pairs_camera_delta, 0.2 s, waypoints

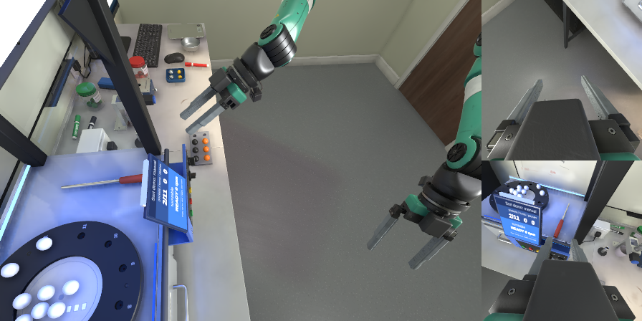R -118 -88 508, -78 57 27, -40 -78 48, 38. L 334 203 490, -26 84 48, -91 -38 17, 80. Base. Camera 760, 7 -55 -83

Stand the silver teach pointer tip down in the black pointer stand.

R: rotation rx=-0.1 ry=+0.0 rz=-0.2 | L: position x=+0 y=+0 z=+0 rotation rx=-0.1 ry=+0.0 rz=-0.1 | base forward=+2 left=-5 turn_left=+2.0
